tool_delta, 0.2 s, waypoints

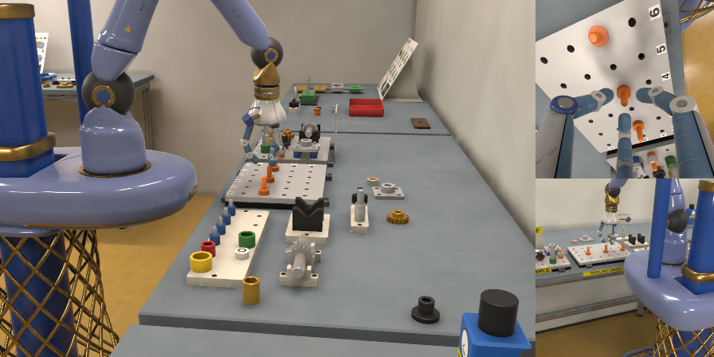R -6 369 1344, -1 100 5, -53 -5 85, 34, tips 0 -25 147, 22 13 146, -22 12 146. Base. Camera 446, 0 30 95, 100 1 0

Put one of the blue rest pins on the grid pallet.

R521485494501500500501t500500500i500500500m500500500 B500500500
